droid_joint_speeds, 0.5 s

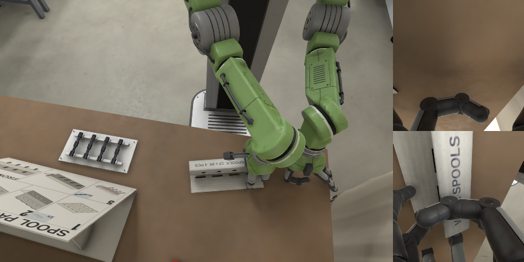R joints -24 10 53 32 137 133 -31, 488 14 39, -19 1 -98, -97 -14 19, 21, tips 19 -61 146, 18 -24 94, -18 16 147, -18 -27 146. L joints -10 -21 61 57 145 97 66, 526 141 -1, 28 4 -96, 7 100 6, 126, tips 18 99 131, 18 -112 119, -18 22 97, -18 103 128. Torso joints 738. Base. Camera 730 -121 692, -45 -4 -89, -7 100 -1

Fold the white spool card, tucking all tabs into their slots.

[0.00, 0.00, 0.00, 0.00, 0.00, 0.00, 0.00, 0.83, 0.000, -0.004, 0.000, 0.000, 0.000, 0.000, 0.000, 0.016, 0.006, 0.000, -0.050, 0.005, 0.00, 0.00, 0.00, 0.00, 0.00, 0.00, 0.00, 0.00, 0.000, 0.000, 0.000, 0.000, 0.000, 0.000, 0.000, 0.000, 0.000, 0.000, 0.000, 0.000, 0.000, 0.000, 0.000, 0.000]
